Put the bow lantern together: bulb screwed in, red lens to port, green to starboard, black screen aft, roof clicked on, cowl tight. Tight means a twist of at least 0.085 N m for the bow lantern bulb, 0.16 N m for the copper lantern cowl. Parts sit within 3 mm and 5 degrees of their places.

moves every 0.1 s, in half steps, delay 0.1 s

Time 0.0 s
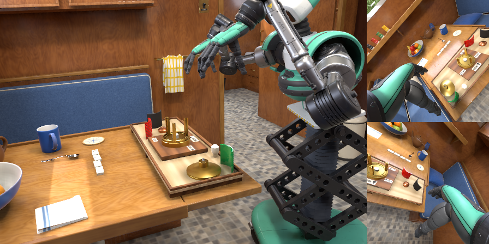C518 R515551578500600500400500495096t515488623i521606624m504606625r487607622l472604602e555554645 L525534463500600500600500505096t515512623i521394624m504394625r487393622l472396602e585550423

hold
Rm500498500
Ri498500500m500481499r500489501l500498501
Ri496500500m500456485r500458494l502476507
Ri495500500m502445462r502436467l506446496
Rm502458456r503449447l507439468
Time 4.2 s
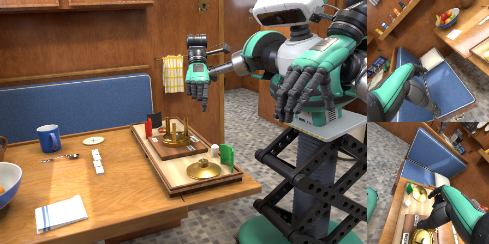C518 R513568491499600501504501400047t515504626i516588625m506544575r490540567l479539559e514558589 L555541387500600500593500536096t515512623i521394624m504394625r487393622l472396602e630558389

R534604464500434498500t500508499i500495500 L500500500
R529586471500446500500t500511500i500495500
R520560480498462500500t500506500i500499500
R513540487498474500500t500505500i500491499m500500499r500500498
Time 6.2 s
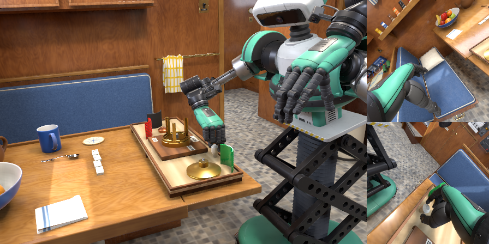C518 R520600483500600500554500416017t515524624i516569626m506544574r490540566l479539560e518573580 L555541387500600500593500536096t515512623i521394624m504394625r487393622l472396602e630558389

Rt500504500i500494500
Rt500504500i500494500
Rt500501500i500497499
Rt500506498i501492497m500500499r500501498l500500499
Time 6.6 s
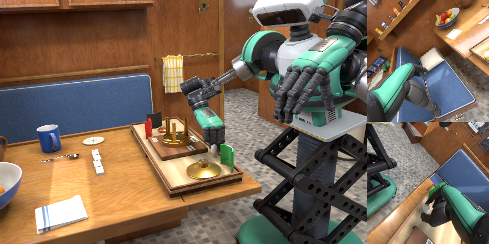C518 R520600483500600500554500416012t515526625i515564626m506544574r490540566l479539560e518574580 L555541387500600500593500536096t515512623i521394624m504394625r487393622l472396602e630558389

Rt501511497i502488496m500500497r500500497l501500497
R500496500t501514496i502488496
R500486500m500500497r500500497l501501497
R500472500m500500497r500500497l501500497
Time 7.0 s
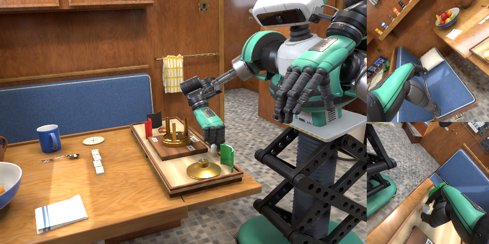C518 R520600483500600500554500416011t515527624i516563625m506544572r490540564l479539557e518574580 L555541387500600500593500536096t515512623i521394624m504394625r487393622l472396602e630558389

R502458500m500500497r500500497
R502452500i501488496m500500497r500500497l500500498
R502458500
R502472500m500500497r500501497l500500498
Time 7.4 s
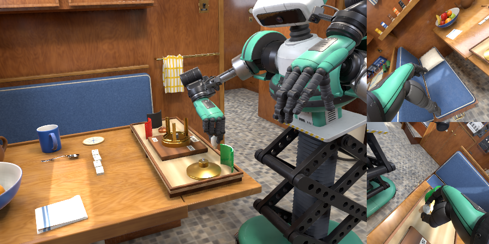C518 R520591483500600500554500416011t515527624i516563625m506544568r490540560l479539554e516571579 L555541387500600500593500536096t515512623i521394624m504394625r487393622l472396602e630558389

R502486500
Rm500500497r500501498l500501498
hold
Rm500501497r500501499
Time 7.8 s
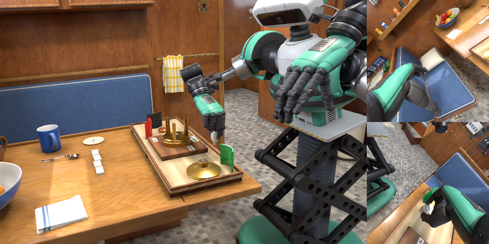C518 R521589483500600500554500416011t515527624i515563625m506544565r490541557l479540552e515570578 L555541387500600500593500536096t515512623i521394624m504394625r487393622l472396602e630558389

R496498502500496500500
R489492507500490500500r499501499l500501499
R480484516500480500500
R469474525500468500500
R454466537500454500500r500501499
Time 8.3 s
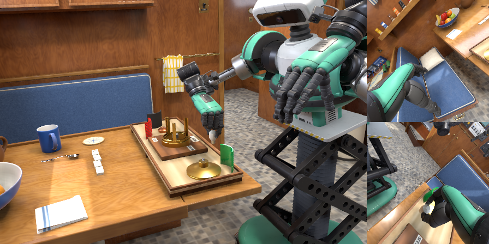C518 R518587484500600500560500420012t515527624i515563625m506545562r490542556l478541551e515569577 L555541387500600500593500536096t515512623i521394624m504394625r487393622l472396602e630558389

R439460547500442500500
R427462554500432500500e473452475
R424468556502424500500e469430477
R426480556502424502500e470420481
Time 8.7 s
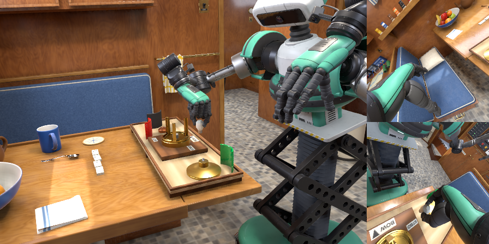C518 R505580494500600499589500454012t515527624i515563625m506545562r490543556l478541551e509559573 L555541387500600500593500536096t515512623i521394624m504394625r487393622l472396602e630558389

R429496554502430502500e476426484
R437512549502438500500e485436488
R448520540502448500500e489440491
R461520530500462502500e493448495
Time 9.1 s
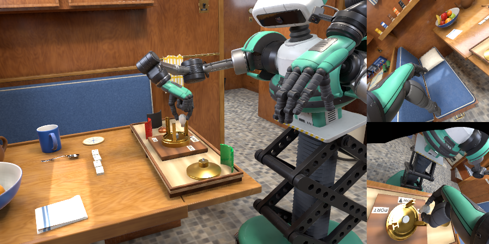C518 R491580504500600499600500500012t515527624i515563625m506545562r490543556l478541551e506545570 L555541387500600500593500536096t515512623i521394624m504394625r487393622l472396602e630558389

R474522523500476502500e496470498
R485514514500486502500e498484496
R495510507502494500500
hold
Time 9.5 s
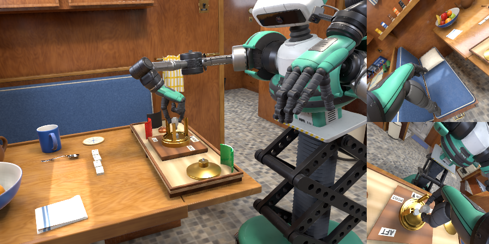C518 R487583508500600499599500515012t515527624i515563625m506545562r490543556l478541551e505541570 L555541387500600500593500536096t515512623i521394624m504394625r487393622l472396602e630558389

hold
hold
R502502500
R502506500e500492504
R502510502e500488504
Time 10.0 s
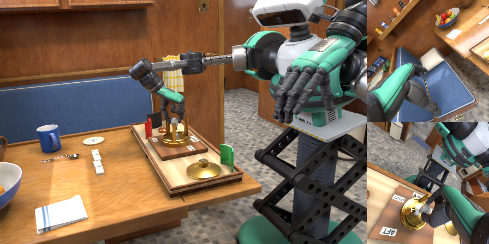C518 R486584508500600500599500516012t515527624i515563625m506545562r490543556l478541551e505541570 L555541387500600500593500536096t515512623i521394624m504394625r487393622l472396602e630558389

R500510502e500490504
R500510500e500492502
R500508500e500494502
R500504500e500494502
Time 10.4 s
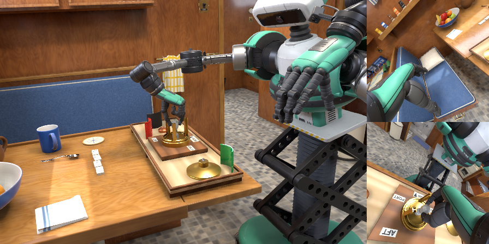C518 R487586508500600500599500516012t515527624i515563625m506545562r490543556l478541551e505539570 L555541387500600500593500536096t515512623i521394624m504394625r487393622l472396602e630558389

hold
hold
hold
R500500500500528500500
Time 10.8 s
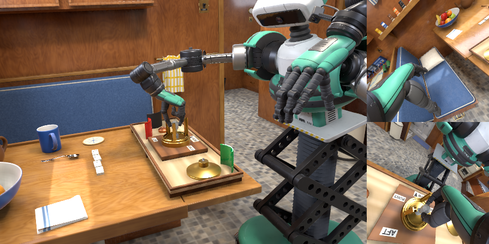C518 R487586508500600500599500516011t515528624i515563625m506545562r490543556l478541551e505538571 L555541387500600500593500536096t515512623i521394624m504394625r487393622l472396602e630558389

R500500500500560500500t500512497i502488497
R498502500500590500500
R498500500498610500500e524502590
R498500502498620500500
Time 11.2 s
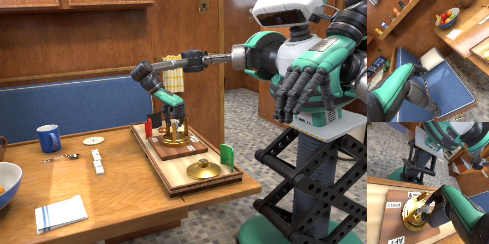C518 R486587509500600500596500470011t515528624i515564625m506545562r490543556l478541551e506540578 L555541387500600500593500536096t515512623i521394624m504394625r487393622l472396602e630558389

R498500502498622500500
R498502502500622500500e551492599
R498502500500620500500t502510498 L500500500
R498502500498614502500
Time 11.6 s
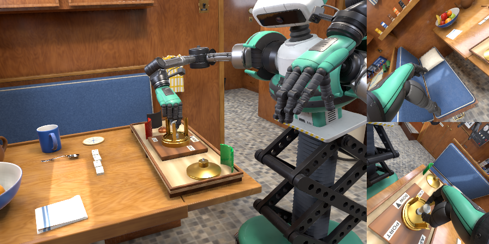C518 R487587509500600501540501408011t514528624i515564626m506545562r490543556l478541551e515539598 L555541387500600500593500536096t515512623i521394624m504394625r487393622l472396602e630558389

R498502502498606502500
R500502502498600502500
R500502502500598500500e518486522
R502502502500598500500
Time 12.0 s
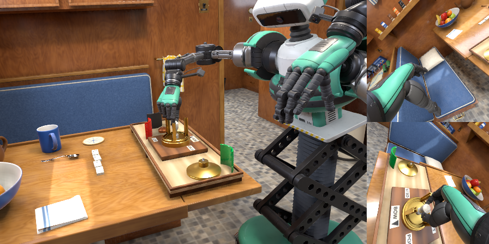C518 R487587509501600501460501409011t514528624i515564626m506545562r490543556l478541551e523536610 L555541387500600500593500536096t515512623i521394624m504394625r487393622l472396602e630558389

R502502502500602502500
R502502500502608502500
R500502500502614502500
R500502500502620502500
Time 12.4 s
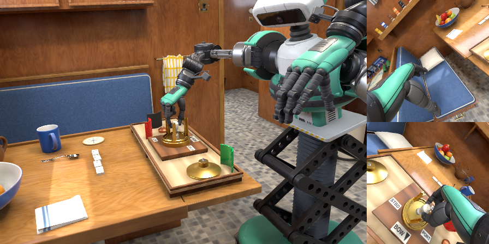C518 R487587508501600500408501461011t514528624i515564626m506545562r490543556l478541551e518536604 L555541387500600500593500536096t515512623i521394624m504394625r487393622l472396602e630558389

R500502500502622502500e439504396
R502502500502622500500e446500387
R502502500504622500500e455474384
R502502500504620500500e470440385
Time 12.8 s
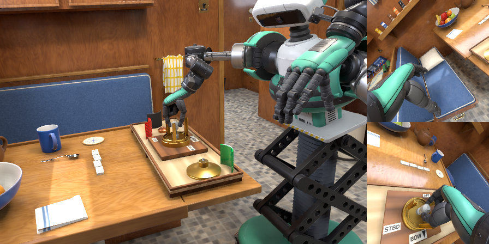C518 R487587508501600498406502534011t514528624i515564626m506545562r490543556l478541551e510537589 L555541387500600500593500536096t515512623i521394624m504394625r487393622l472396602e630558389

R502502500504612500500e481430401
R502502500504598500500t502508498i501490497e493436418
R502502500504576498500t501503499i500496499e500454440
R502500500502552498500t500499500i500501500e503464457
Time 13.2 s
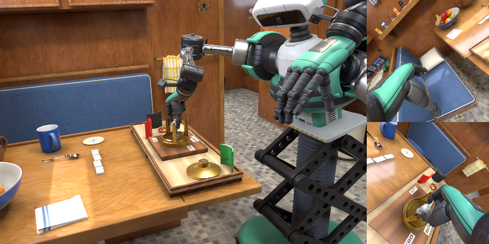C518 R487587508500600499454501589011t514528624i515564626m506545562r490543556l478541551e506525570 L555541387500600500593500536096t515512623i521394624m504394625r487393622l472396602e630558389

R502502500502528500500i500501500
R500500500502508500500t499498500i500501500
R500496500500476500500t500497500i500501500e504482504
R500490500500448500500t500496500i500503500
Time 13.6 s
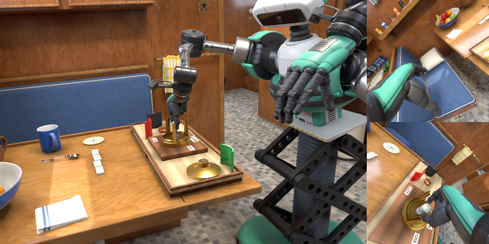C518 R487587508500600500468500595014t514526624i515567626m506545562r490543556l478541551e506520565 L555541387500600500593500536096t515512623i521394624m504394625r487393622l472396602e630558389

R500488500500418500500t500498500
R500490500500398500500e515478565
R500494500500386500500i500502500e521482586
R500496502500384500500
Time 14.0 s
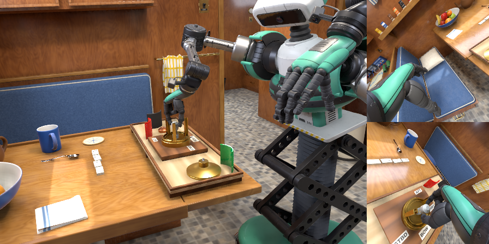C518 R487585508500600500420500560018t514524624i515569626m506545562r490543556l478541551e508516573 L555541387500600500593500536096t515512623i521394624m504394625r487393622l472396602e630558389

R502498502500386500500m500499504r500500503l500499503
R502498502498386500500t501500500m500498507r500499503e544518612
R500498502498384500500m500498508r500498507l501498506
R500498500498386500500m500500506r500499504
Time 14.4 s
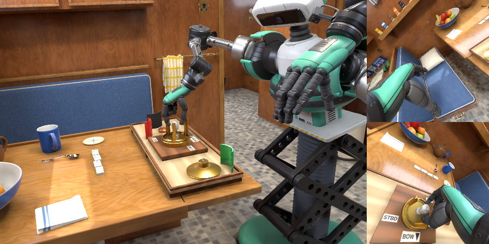C518 R487585508500600501402501483017t515524624i515570626m506543567r490542559l478540553e515517593 L555541387500600500593500536096t515512623i521394624m504394625r487393622l472396602e630558389

R500500502498394500500l500500503
R500502502498404498500m500500502r500500502l500500502e531520545 Le502500500
R498500502498410498500m500500502
R496498500498414498500r500500502
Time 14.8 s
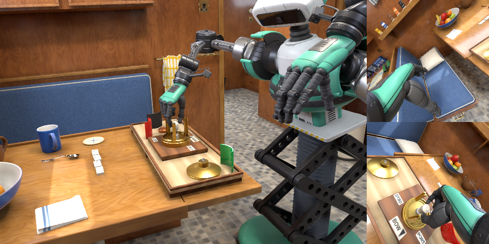C518 R487585509500600502438501421017t515524624i515570626m506543572r490541563l478539558e523522608 L555541387500600500593500536096t515512623i521394624m504394625r487393622l472396602e630558389

R496498500498416498500r500500502l501500501
R498498500498410498500m500500501l501500501e483540488
R500500500498402500500
R500502500500394498500i500501500r500499501
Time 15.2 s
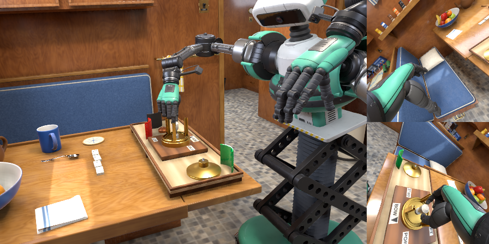C518 R487585509499600501496501400017t515524624i515569626m506543573r490541565l479539559e522526608 L555541387500600500593500536096t515512623i521394624m504394625r487393622l472396602e630558389

R500498498500388498500
R502498498500386498500
R502498500500384498500
R500502500500384500500e457504400
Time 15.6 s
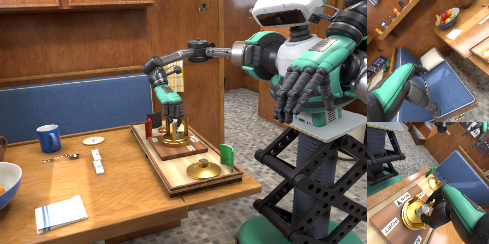C518 R486585509499600500567500426017t515524624i515570626m506543574r490540566l479539559e513531596 L555541387500600500593500536096t515512623i521394624m504394625r487393622l472396602e630558389

R500506500502384500500e465492395
R500508500502392500500t500504501i500494500
R500508500504408500500e484494421
R500508500504436500500t500504500i500494500e490496445
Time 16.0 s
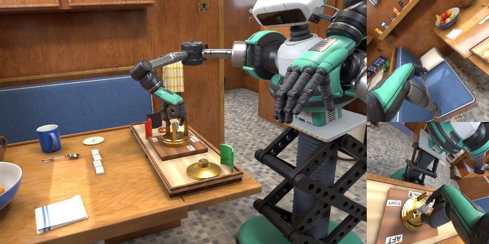C518 R486586508500600498600500495015t515525625i515567626m506543574r490540566l479539559e506531577 L555541387500600500593500536096t515512623i521394624m504394625r487393622l472396602e630558389

R500504502504468502500t500506500i500498500
R498500502502490502500t500505499i500495499
Rt500508498i501490497m500500498r500501498l500500499
Rt501512496i502486495m500500497r500500497l500500497
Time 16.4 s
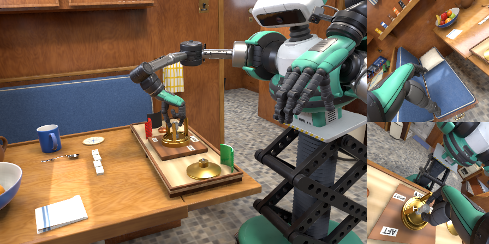C518 R486587508500600499599500516011t515528625i515566626m506543574r490540566l479539559e505531570 L555541387500600500593500536096t515512623i521394624m504394625r487393622l472396602e630558389

R500500500500514500500i502486496m500500497
R500500500500540500500m500500497r500500497
R500500502500570500500m500500497r500500497l501501498e510500553
R500500502500598500500m500500497l501501498
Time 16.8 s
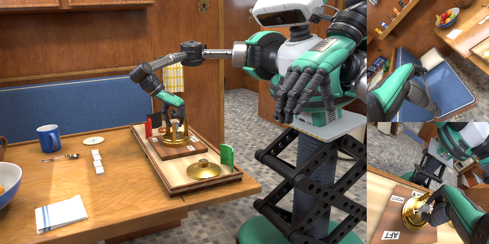C518 R486587508500600500600500490010t515529624i515564626m507543569r490540562l479540556e506531575 L555541387500600500593500536096t515512623i521394624m504394625r487393622l472396602e630558389

R500500502500614500500m500500497r500500497l501501498
R500500502498620500500m500500497l500500498e540496606
R500500502498622500500
R498500502498624500500m500500497r500501497l500500498
